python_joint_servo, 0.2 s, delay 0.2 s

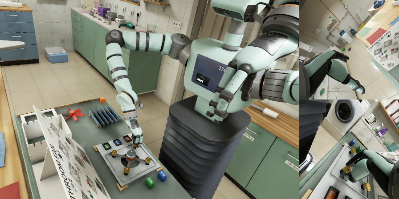R joints 83 56 -113 115 71 -15 10, 360 -106 904, 0 0 -100, 19 98 0, 14, tips 15 21 104, 15 58 105, 5 38 53. L joints 106 74 -62 90 123 -110 76, 511 267 1368, 0 0 -100, -100 0 0, 81, tips 13 10 103, 18 -89 104, 3 -90 105. Torso joints 337. Base. Camera 797 367 1512, -62 -60 -51, -75 65 14
right.servo_j([1.443, 0.984, -1.980, 2.007, 1.245, -0.265, 0.176])
right.gripper.move(0.014)
right.move_thumb(0.015, 0.021, 0.104)
right.move_index(0.015, 0.058, 0.105)
right.move_middle(0.005, 0.038, 0.053)
left.servo_j([1.843, 1.300, -1.075, 1.573, 2.154, -1.915, 1.325])
left.gripper.move(0.081)
left.move_thumb(0.013, 0.010, 0.103)
left.move_index(0.018, -0.089, 0.104)
left.move_middle(0.003, -0.090, 0.105)
torso.move(0.337)
base.move(0.000, 0.000, 0.000)

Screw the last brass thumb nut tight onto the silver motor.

right.servo_j([1.328, 0.969, -1.776, 1.864, 2.138, -0.599, -0.869])
right.gripper.move(0.015)
right.move_thumb(0.014, 0.020, 0.104)
right.move_index(0.013, 0.058, 0.106)
right.move_middle(0.005, 0.037, 0.059)
left.servo_j([1.846, 1.299, -1.075, 1.571, 2.156, -1.917, 1.326])
torso.move(0.336)
